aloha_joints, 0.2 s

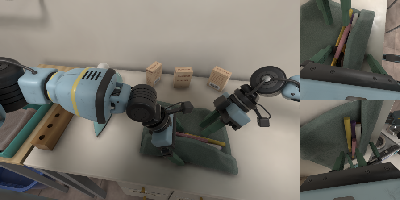R joints 125 44 -113 100 -48 57 -47, 465 -125 871, -26 56 -78, -95 0 32, 32. L joints 112 25 -100 111 84 -47 -4, 415 -52 841, -3 -56 -83, -100 0 4, 108. Torso joints 382. Base. Head 9 49. Camera 201 12 1281, 65 10 -75, 15 -99 0
[1.950, 0.435, -1.738, 1.939, 1.462, -0.816, -0.068, 0.98, 2.189, 0.767, -1.964, 1.745, -0.843, 0.999, -0.829, 0.30, 0.382, 0.000, 0.000, 0.000, 0.151, 0.849]

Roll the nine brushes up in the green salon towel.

[1.948, 0.433, -1.738, 1.936, 1.466, -0.817, -0.070, 0.98, 2.255, 0.841, -1.985, 1.901, -0.960, 0.899, -0.763, 0.30, 0.381, 0.000, 0.000, 0.000, 0.154, 0.849]
